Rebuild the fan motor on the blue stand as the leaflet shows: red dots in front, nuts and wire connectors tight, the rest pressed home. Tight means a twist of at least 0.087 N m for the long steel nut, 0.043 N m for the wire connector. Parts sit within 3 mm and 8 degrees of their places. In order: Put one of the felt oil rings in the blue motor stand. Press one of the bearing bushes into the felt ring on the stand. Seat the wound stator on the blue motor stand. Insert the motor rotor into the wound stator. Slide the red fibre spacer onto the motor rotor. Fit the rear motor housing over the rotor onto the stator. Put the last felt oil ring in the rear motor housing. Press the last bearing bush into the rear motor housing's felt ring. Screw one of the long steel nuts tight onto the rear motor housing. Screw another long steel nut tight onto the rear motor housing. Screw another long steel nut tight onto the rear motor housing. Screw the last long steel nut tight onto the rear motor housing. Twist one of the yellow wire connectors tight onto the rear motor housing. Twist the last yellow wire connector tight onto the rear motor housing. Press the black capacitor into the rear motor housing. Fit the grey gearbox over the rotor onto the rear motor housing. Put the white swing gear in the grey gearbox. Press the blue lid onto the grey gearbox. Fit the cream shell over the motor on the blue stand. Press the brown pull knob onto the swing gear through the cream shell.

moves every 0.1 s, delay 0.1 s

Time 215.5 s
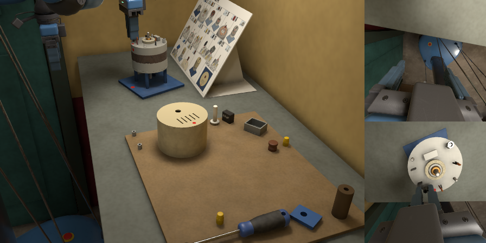C531 R455594548500600500554500416016e427543473 L396607524500600500528500404094e318544506

R500499500500448500500
R500499500500448500500
R500500500500447500500
R500500499500447500500
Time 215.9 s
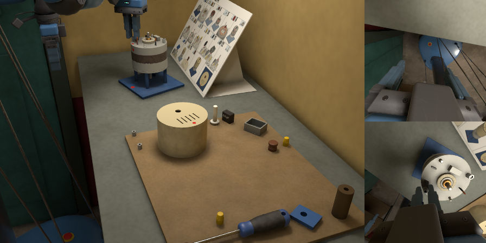C531 R455594548500600500598501480016e427543473 L396607524500600500528500404094e318544506

R500500500500448500500
R500500500500448500500
R500500500501447500500
R500500500501448500500
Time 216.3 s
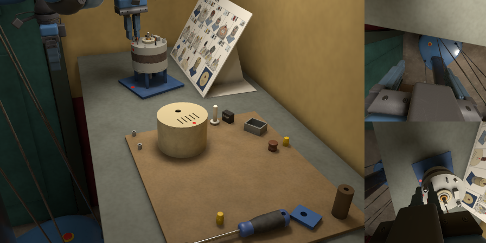C531 R455594548499600500582501557016e428543474 L396607524500600500528500404094e318544506

R500500499500448499500
R500500499500448499500
R500500500500447500500
R500499500500447500500
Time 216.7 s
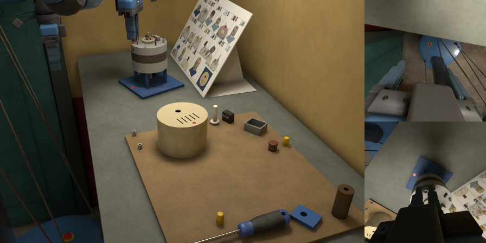C531 R455594548500600500516500599016e427543473 L396607524500600500528500404094e318544506

R500499500500451500500
R500500500500470500500
hold
hold
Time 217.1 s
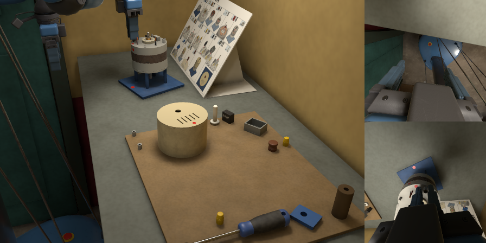C531 R455594548500600500460500592016e427543473 L396607524500600500528500404094e318544506

R500500500500500500484
hold
hold
hold
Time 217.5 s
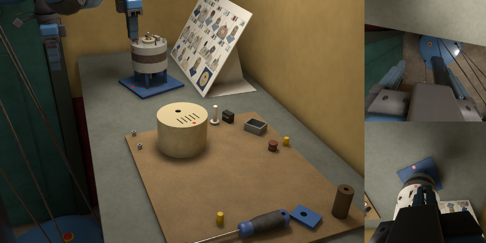C531 R455594548500600500460500592010e427543473 L396607524500600500528500404094e318544506

R500499499500504500500
R500499499500522500500
R500499499500542500500
R500499499500551500500
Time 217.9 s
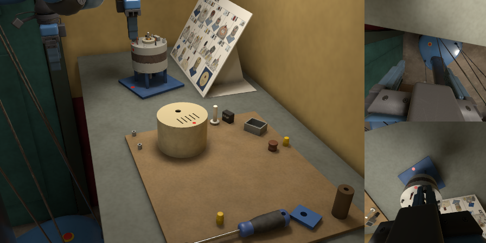C531 R455594548500600500482500598009e427543473 L396607525500600500528500404094e318544506

R500499500500552500500
R500499500500553500500
R500499500500553500500
R500499500500552500500
